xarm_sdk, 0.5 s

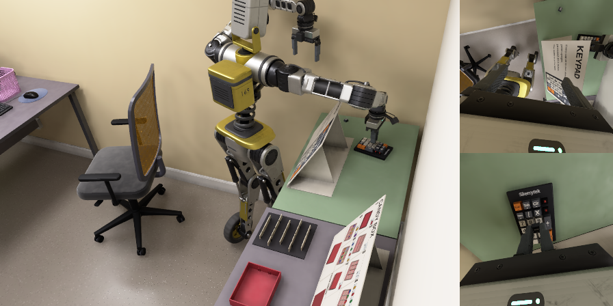R 344 -448 66, 0 0 -100, -98 -20 0, 15. L 260 -131 422, 0 0 -100, 0 -100 0, 110. Base. Camera -1010 -1199 1197, 47 64 -61, 74 -66 -12
right.set_servo_cartesian([344.2, -447.5, 65.7, 180.0, -0.2, -78.3])
right.set_gripper_position(113)
left.set_servo_cartesian([259.7, -130.6, 421.9, 180.0, 0.0, 0.1])
left.set_gripper_position(850)
base.move(0.0, 0.0, 0.0)

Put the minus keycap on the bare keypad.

right.set_servo_cartesian([322.8, -475.3, 57.6, 179.8, -0.1, -81.6])
right.set_gripper_position(93)
left.set_servo_cartesian([259.6, -130.7, 421.9, 180.0, 0.0, 0.1])
base.move(0.1, 0.0, 0.0)
